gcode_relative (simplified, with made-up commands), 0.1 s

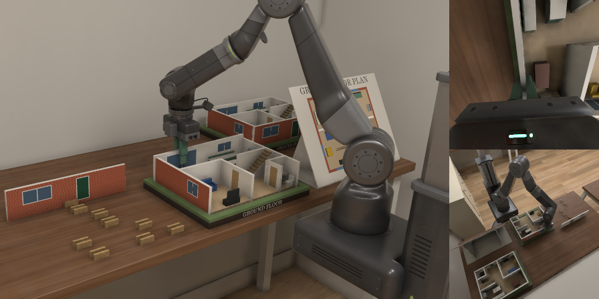R 524 216 872, 0 -2 -100, -100 1 0, 8. Base. Camera -667 1121 1460, 70 -63 -35, -65 -76 6

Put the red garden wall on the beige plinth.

G91 G1 X0.3 Y0.3 Z-0.8 A0.0 B0.0 C0.0 S0.0
